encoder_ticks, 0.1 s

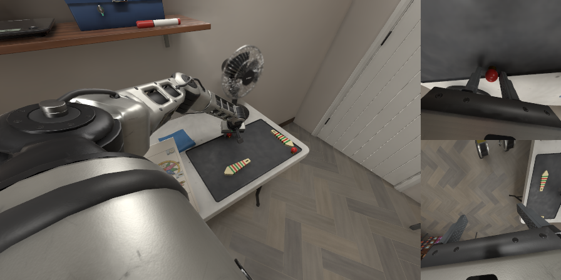R joints 104 32 -68 101 -71 115 -104, 385 -120 1201, 0 0 -100, 0 100 0, 110. L joints 72 39 -116 51 72 -45 84, 564 436 766, 26 33 -91, -78 62 0, 40. Torso joints 457. Base. Head 49 46. Camera 93 60 1331, 46 52 -72, 75 -66 0
3230,2414,1271,3199,1239,3361,861,110,2871,2486,723,2632,2862,1535,3009,40,457,0,0,2048,2602,2570

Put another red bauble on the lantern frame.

3230,2414,1271,3200,1239,3361,861,110,2871,2489,722,2634,2861,1536,3010,40,457,0,0,2048,2601,2570
